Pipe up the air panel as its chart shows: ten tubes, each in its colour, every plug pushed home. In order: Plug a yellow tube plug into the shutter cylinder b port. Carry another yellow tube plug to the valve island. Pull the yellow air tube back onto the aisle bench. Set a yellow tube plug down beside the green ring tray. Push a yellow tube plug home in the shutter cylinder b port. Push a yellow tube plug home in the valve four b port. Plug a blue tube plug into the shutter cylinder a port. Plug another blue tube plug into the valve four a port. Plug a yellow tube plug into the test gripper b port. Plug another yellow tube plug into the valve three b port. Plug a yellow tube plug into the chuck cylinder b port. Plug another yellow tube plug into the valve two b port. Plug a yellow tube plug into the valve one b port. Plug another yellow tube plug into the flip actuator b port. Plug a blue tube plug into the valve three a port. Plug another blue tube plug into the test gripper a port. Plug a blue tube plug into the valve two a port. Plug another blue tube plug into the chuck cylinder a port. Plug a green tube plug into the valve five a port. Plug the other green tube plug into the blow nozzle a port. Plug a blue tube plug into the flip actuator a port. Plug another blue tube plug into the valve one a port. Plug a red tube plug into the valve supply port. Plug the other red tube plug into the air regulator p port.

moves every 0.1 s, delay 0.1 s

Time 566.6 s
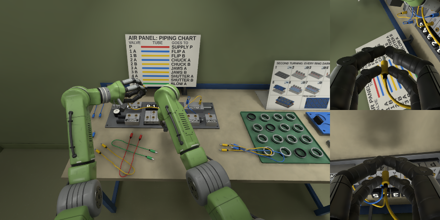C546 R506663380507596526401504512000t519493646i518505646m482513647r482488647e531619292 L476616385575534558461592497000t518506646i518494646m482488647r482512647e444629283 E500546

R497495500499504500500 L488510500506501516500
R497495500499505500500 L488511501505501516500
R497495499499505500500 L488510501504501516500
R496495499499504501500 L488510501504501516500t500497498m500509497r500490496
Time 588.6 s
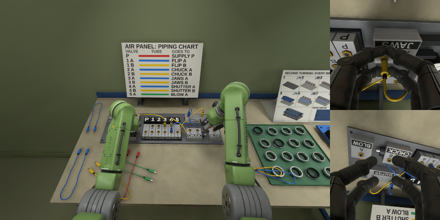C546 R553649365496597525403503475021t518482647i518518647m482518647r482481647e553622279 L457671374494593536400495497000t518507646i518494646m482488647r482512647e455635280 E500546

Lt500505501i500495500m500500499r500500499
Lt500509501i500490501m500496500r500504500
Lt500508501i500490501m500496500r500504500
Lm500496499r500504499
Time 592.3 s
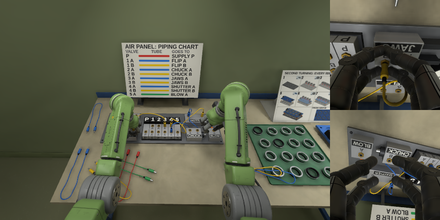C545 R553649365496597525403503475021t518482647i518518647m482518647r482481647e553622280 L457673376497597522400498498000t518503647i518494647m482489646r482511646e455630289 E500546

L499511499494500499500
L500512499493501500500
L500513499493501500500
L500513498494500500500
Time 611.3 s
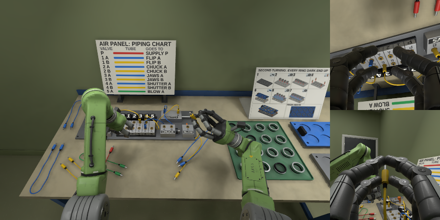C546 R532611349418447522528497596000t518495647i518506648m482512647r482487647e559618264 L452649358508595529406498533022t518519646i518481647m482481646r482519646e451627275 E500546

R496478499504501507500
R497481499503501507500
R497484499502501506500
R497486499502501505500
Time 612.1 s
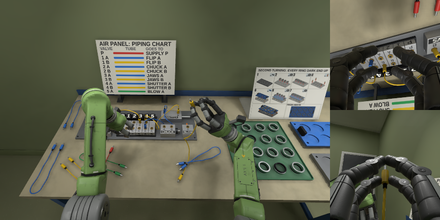C546 R530597349428433520531495595000t518495647i518506648m482512647r482487647e556629260 L452649358508595529406498533022t518519646i518481647m482481646r482519646e451627275 E500546

R500497499
R500497499501500501500
hold
R499498499
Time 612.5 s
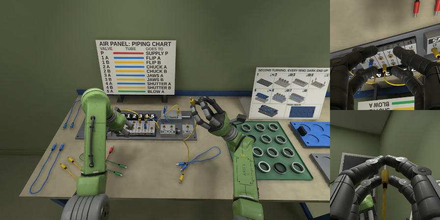C546 R530596349429432519531494595000t518495647i518506648m482512647r482487647e556630260 L452649358508595529406498533022t518519646i518481647m482481646r482519646e451627275 E500546

hold
hold
hold
hold
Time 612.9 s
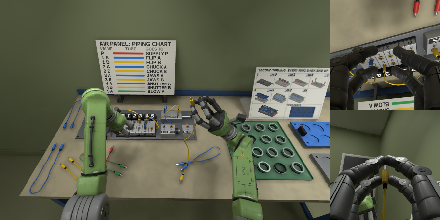C546 R530595349429432519531494595000t518495647i518506648m482512647r482487647e556631261 L452649358508595529406498533022t518519646i518481647m482481646r482519646e451627275 E500546

hold
hold
Re500506501 Le500499501
hold
hold
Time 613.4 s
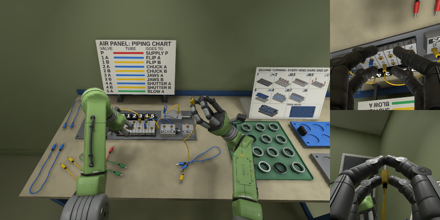C546 R530595349429432519531494595000t518495647i518506648m482512647r482487647e556631261 L452649358508595529406498533022t518519646i518481647m482481646r482519646e451626274 E500546

hold
R499500499
R498500499
R497499499
R497499498
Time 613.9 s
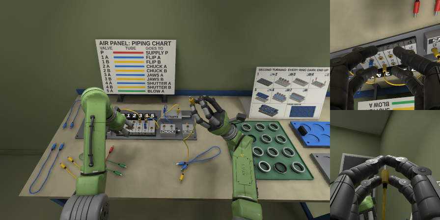C546 R529595349429432519531494595000t518495647i518506648m482512647r482487647e555632260 L452648358508595529406498533022t518519646i518481647m482481646r482519646e451626274 E500546

R496499498
R494499499
R491498499
R488497499501500501500
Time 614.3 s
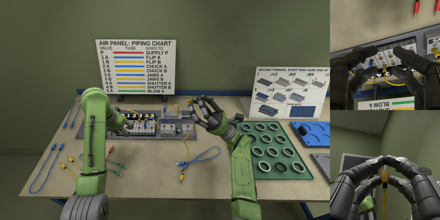C546 R528595349429432519531494595000t518495647i518506648m482512647r482487647e555632260 L452648358508595529406498533022t518519646i518481647m482481646r482519646e451626274 E500546

R485497499
R484497500
R483496500500501501500
R482494500501501502500
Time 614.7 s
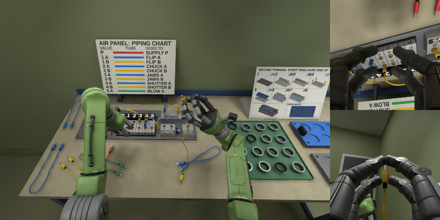C546 R522594350430431518531493595000t518495647i518506648m482512647r482487647e554632260 L452648358508595529406498533022t518519646i518481647m482481646r482519646e451626274 E500546

R480493500
R480492501501500502500
R480491502501500502500
R480489503501500502500
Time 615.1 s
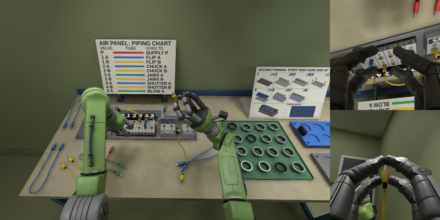C546 R514591350432429518532493595000t518495647i518506648m482512647r482487647e552631260 L452648358508595529406498533022t518519646i518481647m482481646r482519646e451626274 E500546

R481487503501501502500
R482486503501501503500
R484485503501501503500
R486484503501500503500
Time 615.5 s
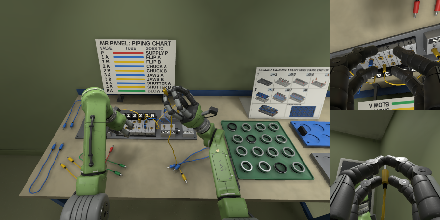C546 R506586352435426517533493594000t518495647i518506648m482512647r482487647e550631262 L452648358508595529406498533022t518519646i518481647m482481646r482519646e451626274 E500546

R488483504501500503500
R490483504501501503500
R492484503501501502500
R494485502501500502500
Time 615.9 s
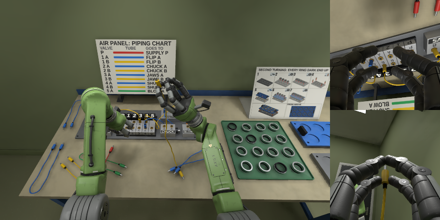C546 R501579354438423516533493594000t518495647i518506648m482512647r482487647e549629265 L452648358508595529406498533022t518519646i518481647m482481646r482519646e451626274 E500546

R495486502501500502500
R496489502501501502500
R497491501
R498493501
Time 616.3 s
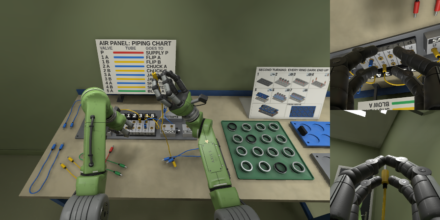C546 R499574356440421515534492594000t518495647i518506648m482512647r482487647e547628267 L452648358508595529406498533022t518519646i518481647m482481646r482519646e451626274 E500546

R499495500500500501500
R499497499
R500498499
R500497499
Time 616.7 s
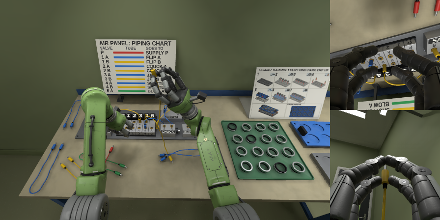C546 R498572356441421515534492594000t518495647i518506648m482512647r482487647e547628268 L452648358508595529406498533022t518519646i518481647m482481646r482519646e451626274 E500546

hold
hold
hold
hold
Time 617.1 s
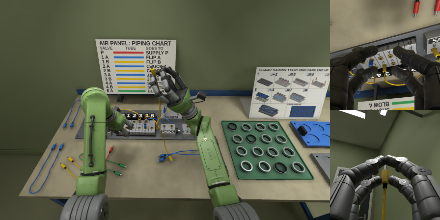C546 R498571357441421515534492594000t518495647i518506648m482512647r482487647e547628268 L452648358508595529406498533022t518519646i518481647m482481646r482519646e451626274 E500546

hold
hold
hold
R501499498
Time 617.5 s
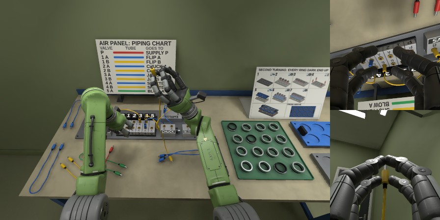C546 R498571356441421515534492594000t518495647i518506648m482512647r482487647e547628268 L452648358508595529406498533022t518519646i518481647m482481646r482519646e451626274 E500546

hold
hold
R500499498
hold
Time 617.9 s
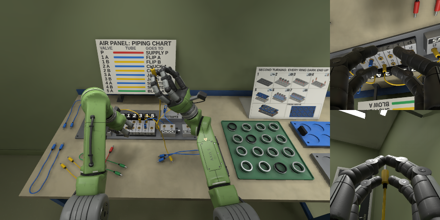C546 R498571356441421515535492594000t518495647i518506648m482512647r482487647e547628268 L452648358508595529406498533022t518519646i518481647m482481646r482519646e451626274 E500546

Le500495499
R502497497
R503495495
R505493493
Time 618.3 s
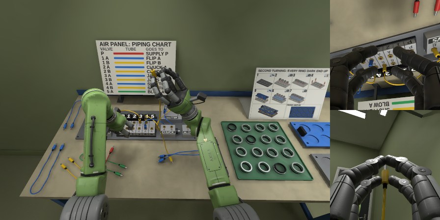C546 R498572356441421515534492594000t518495647i518506648m482512647r482487647e547628268 L452650358508595529406498533022t518519646i518481647m482481646r482519646e451626274 E500546

R506489492
R506488491
R506489492
R507489492
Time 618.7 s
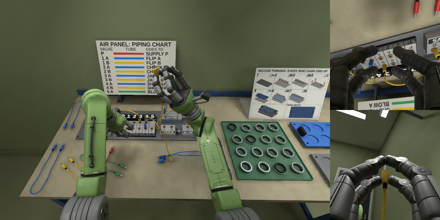C546 R500569353441421515535492594000t518495647i518506648m482512647r482487647e548628265 L452650358508595529406498533022t518519646i518481647m482481646r482519646e451626274 E500546

R507490492
R506490492
R505490491
R506490491
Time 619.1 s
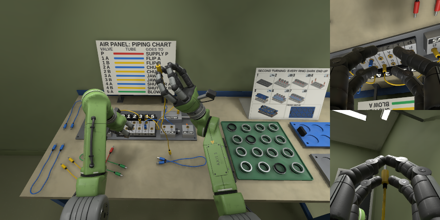C546 R503565351441421515535492594000t518495647i518506648m482512647r482487647e549627263 L452650358508595529406498533022t518519646i518481647m482481646r482519646e451626274 E500546

R506490492
R505492494
R503494495
hold
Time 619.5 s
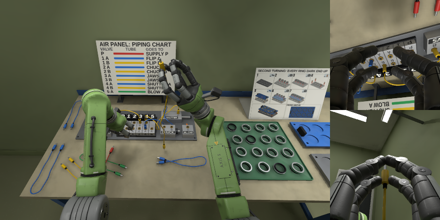C546 R505561348441421515535492594000t518495647i518506648m482512647r482487647e549627261 L452650358508595529406498533022t518519646i518481647m482481646r482519646e451626274 E500546

R501498498
hold
hold
hold
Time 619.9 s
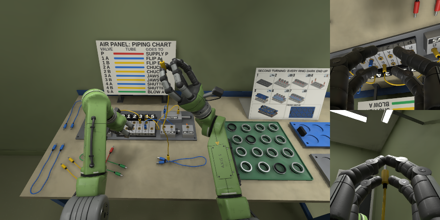C546 R505560347441421515535492594000t518495647i518506648m482512647r482487647e549627260 L452650358508595529406498533022t518519646i518481647m482481646r482519646e451626274 E500546

hold
hold
hold
hold
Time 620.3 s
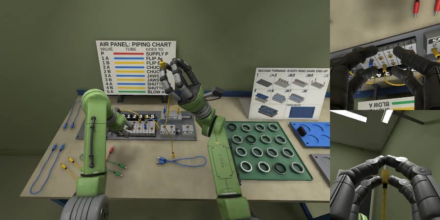C546 R505560347441421515534492594000t518495647i518506648m482512647r482487647e549627260 L452650358508595529406498533022t518519646i518481647m482481646r482519646e451626274 E500546

hold
hold
hold
hold
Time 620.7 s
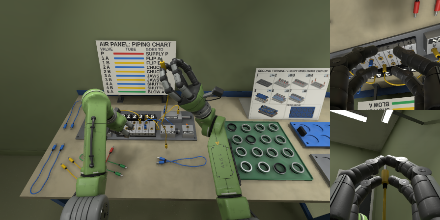C546 R505560347441421515534492594000t518495647i518506648m482512647r482487647e549627260 L452650358508595529406498533022t518519646i518481647m482481646r482519646e451626274 E500546

hold
hold
hold
hold
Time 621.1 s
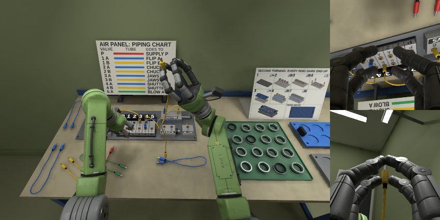C546 R505560347441421515534492594000t518495647i518506648m482512647r482487647e549627260 L452650358508595529406498533022t518519646i518481647m482481646r482519646e451626274 E500546

hold
hold
hold
hold
